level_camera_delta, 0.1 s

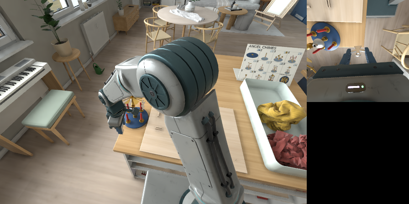R -155 582 357, 0 100 0, -10 0 -100, 43. Base. Head 10 48. Camera 783, 0 74 67, 100 0 0

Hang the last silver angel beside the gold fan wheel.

R484489511500481500490 B500500500
